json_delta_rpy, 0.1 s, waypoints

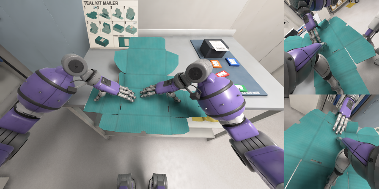R 446 -100 815, -2 -8 -100, 26 96 -9, 96, tips 6 -30 112, 27 147 93, 2 157 97, -18 146 97. L 440 144 823, -1 11 -99, -4 99 11, 96, tips 17 31 114, 27 -144 97, 5 -153 101, -18 -145 97. Base. Head 0 54. Camera 173 0 1250, 58 0 -81, 0 -100 0

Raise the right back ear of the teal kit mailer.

{"right": {"position": {"x": 0.8, "y": -2.1, "z": -7.1}, "rotation": {"roll": -1.0, "pitch": 0.8, "yaw": -0.1}, "thumb": {"thumb_x": -1.6, "thumb_y": 2.2, "thumb_z": 1.2}, "index": {"index_x": 0.2, "index_y": 0.9, "index_z": -1.6}, "middle": {"middle_x": -3.0, "middle_y": -10.0, "middle_z": 10.8}, "ring": {"ring_x": 0.0, "ring_y": -0.3, "ring_z": 0.4}}, "left": {"position": {"x": 1.4, "y": -0.5, "z": -12.4}, "rotation": {"roll": -0.1, "pitch": -0.1, "yaw": 0.0}, "index": {"index_x": 0.1, "index_y": -0.7, "index_z": -0.7}, "middle": {"middle_x": 0.0, "middle_y": 0.9, "middle_z": 0.9}, "ring": {"ring_x": 0.0, "ring_y": 0.6, "ring_z": 0.5}}, "base": {"forward": 0.2, "left": 0.4, "turn_left": 0.0}, "head": {"pan": 0.1, "tilt": 0.0}}
